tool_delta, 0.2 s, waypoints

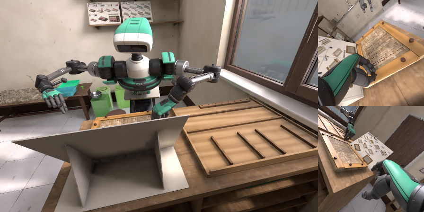R -507 363 632, 36 88 -32, 65 -48 -58, 50, tips 15 2 124, 15 91 125, 6 44 74, -9 40 66, -21 40 59. L -10 408 557, -3 100 0, 98 3 19, 5, tips 14 -36 124, 23 -55 125, 6 -57 125, -10 -43 56, -22 -42 51. Base. Camera 476, -2 49 87, 100 4 0

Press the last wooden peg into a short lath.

R500500500500500500499t500500500i500500500m500500500r500500500l500500500 L500500501500500500495t500491497i499504499m500506497r500500500l500500500 B500500500
